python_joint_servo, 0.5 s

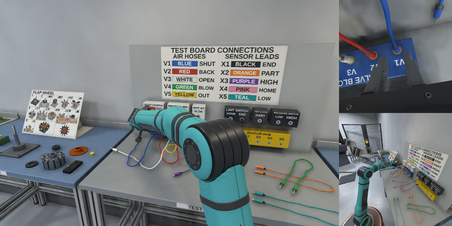R joints -35 17 89 -50 41 70, 857 417 96, 78 -7 -62, 10 100 0, 26. Base. Camera -167 163 563, 93 14 -33, 14 -99 -1
arm.servo_j([-0.609, 0.293, 1.559, -0.880, 0.724, 1.224])
arm.gripper.move(0.026)
base.move(0.000, 0.000, 0.000)

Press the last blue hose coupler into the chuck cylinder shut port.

arm.servo_j([-0.646, 0.327, 1.492, -0.833, 0.785, 1.184])
